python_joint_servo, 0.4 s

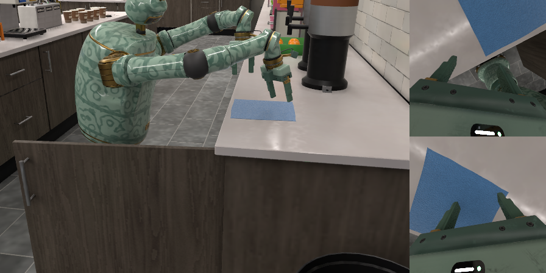R joints 118 19 -87 61 120 -101 33, 713 -117 939, 27 11 -96, 65 -76 10, 81. L joints 130 24 -92 89 145 -109 60, 559 67 984, 6 -13 -99, -65 -76 6, 86. Torso joints 158. Camera 659 -1584 1366, -14 91 -38, 99 16 1
right.servo_j([2.057, 0.326, -1.518, 1.073, 2.100, -1.766, 0.584])
right.gripper.move(0.081)
left.servo_j([2.267, 0.421, -1.599, 1.556, 2.529, -1.897, 1.056])
left.gripper.move(0.086)
torso.move(0.158)

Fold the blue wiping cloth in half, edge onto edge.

right.servo_j([2.059, 0.356, -1.476, 1.065, 2.237, -1.942, 0.336])
right.gripper.move(0.075)
left.servo_j([2.153, 0.361, -1.485, 1.395, 2.464, -1.935, 0.695])
left.gripper.move(0.078)
